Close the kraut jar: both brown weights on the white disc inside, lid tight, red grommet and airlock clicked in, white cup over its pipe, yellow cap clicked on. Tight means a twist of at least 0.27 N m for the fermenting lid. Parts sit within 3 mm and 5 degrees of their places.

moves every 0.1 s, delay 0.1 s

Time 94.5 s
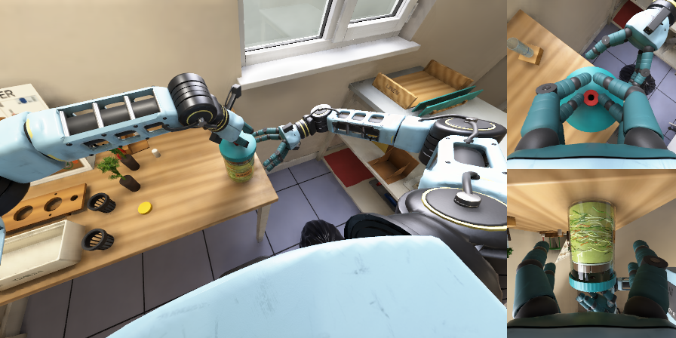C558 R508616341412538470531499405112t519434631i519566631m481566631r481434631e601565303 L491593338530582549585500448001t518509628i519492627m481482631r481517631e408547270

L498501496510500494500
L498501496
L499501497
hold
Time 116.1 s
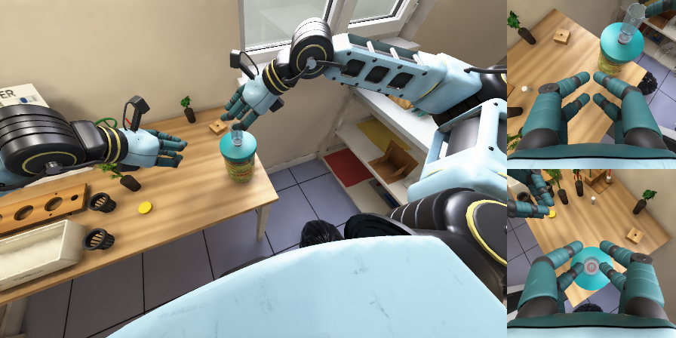C558 R488574335433573514520500598022t519481631i519519631m481520631r481480631e598547309 L454582315535574557585499448003t519510632i519490631m481490631r481510631e379546232

R500505499
R500505499
R500504499
R500504499
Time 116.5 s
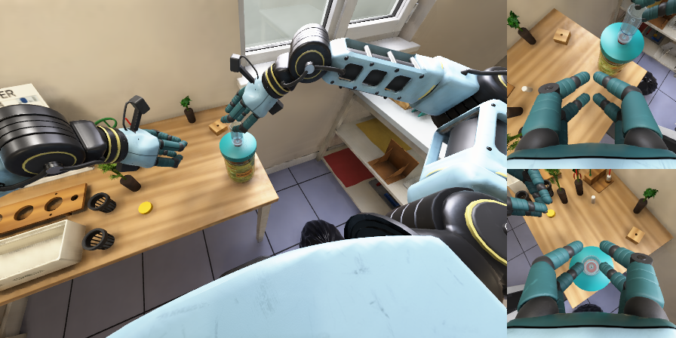C558 R488576335433573514520500598022t519481631i519519631m481520631r481480631e598547309 L454582315535574557585499448003t519510632i519490631m481490631r481510631e379546232

R500505499
R499505499m500499500
Rr500501500
Rm500498500
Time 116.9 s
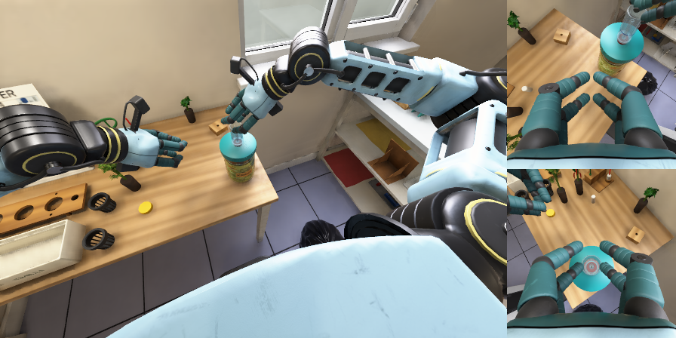C558 R488577335433573514520500598022t519481631i519519631m481521631r481480631e598548309 L454582316535574557585500448003t519510632i519490631m481490631r481510631e379546233

R500500499r500502500
R500496499m500497500
R500493499
R500491499
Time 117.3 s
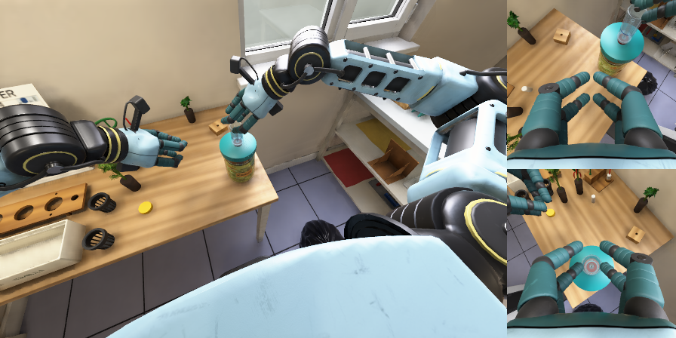C558 R488576335434574514520500598022t519481631i519519631m481520631r481480631e598547309 L454582316535574557585499448003t519510632i519490631m481490631r481510631e379546232

R501489499r500502499
R501488498m500500499r500501500
Rm500501500r500499500e499494500
R500495499r500499500
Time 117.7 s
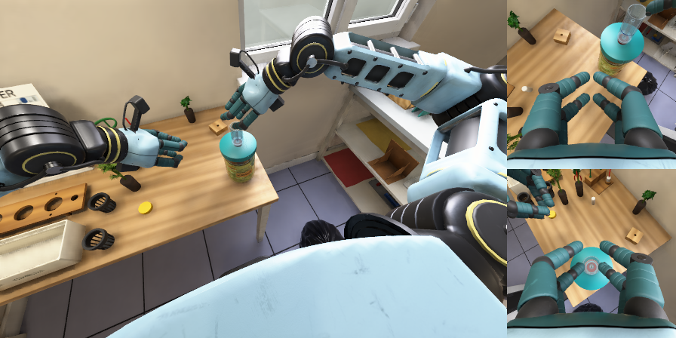C558 R488573335433573514520500598022t519481631i519519631m481518631r481481631e598546309 L454582315535574557585499448003t519510632i519490631m481490631r481510631e379546232

hold
hold
hold
hold
R506495504 L492505505500495500500t500512500i500489500m500489500r500511500
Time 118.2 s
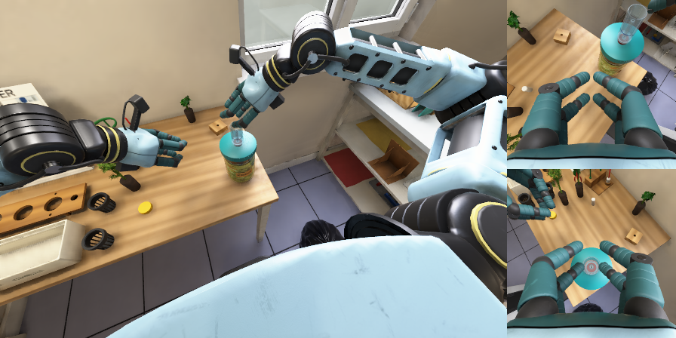C558 R488572335433573514520500598022t519481631i519519631m481519631r481481631e598545309 L454582315535574557585499448003t519510632i519490631m481490631r481510631e379546232

R512491510 L482510513500489500500t500517500i500483500m500483500r500517500
R523489520 L470518522500480500500
R531490528 L463522528500472500500
R539491535 L460525530500466500500
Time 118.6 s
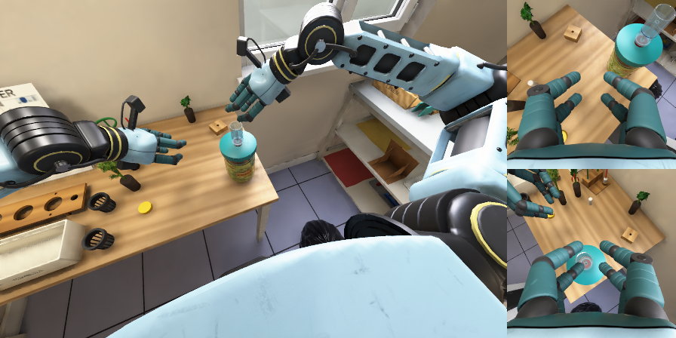C558 R494569341433573514520500598022t519481631i519519631m481519631r481481631e601546307 L446587322525575562593499464035t519526632i519475631m481475631r481525631e379548233

R542491538 L461524530501461501500
R540491536 L464522528501458501500
R533493530 L466521527501457501500e515506534
R522495519 L469519525501457501500
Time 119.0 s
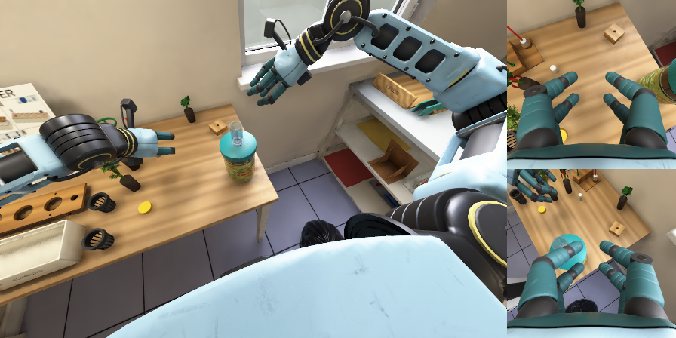C558 R507566353433573513519500598022t519481631i519519631m481519631r481481631e604547303 L433595332495575566600499508037t519527632i519473631m481473631r481527631e382551241

L470519524501457501500
L471519523501457501500
L471520523501457501500
L469523525501457501500
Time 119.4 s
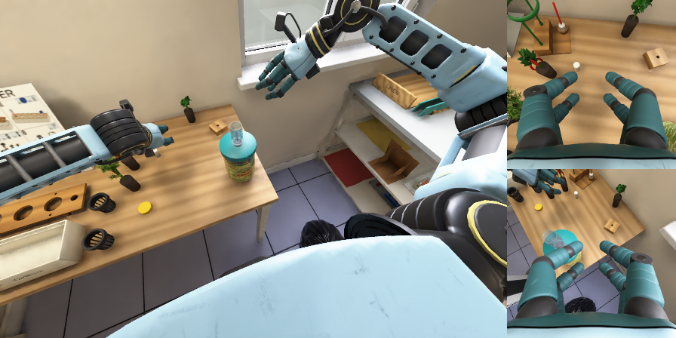C558 R510566355433573514520500598022t519481631i519519631m481519631r481481631e604547302 L421602341462575554581499559037t519527632i519473631m481473631r481527631e389554253

L467526527500457501500
L463530530500458501500
L461533531500461501500
L463533529501467501500
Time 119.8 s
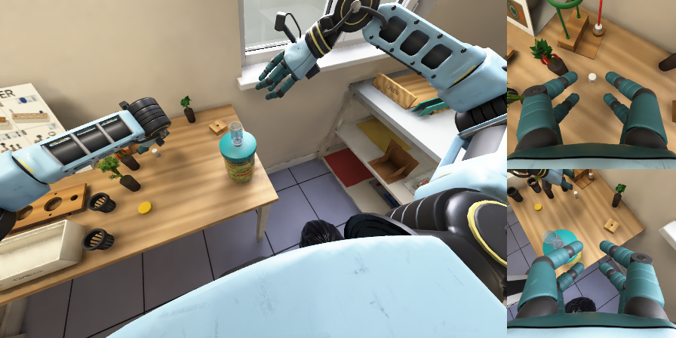C558 R510566355433573514520500598022t519481631i519519631m481519631r481481631e604547302 L410611350443575533550500586037t519527632i519473631m481473631r481527631e402559266

L468529523501474501500
L479519514501484501500
hold
hold
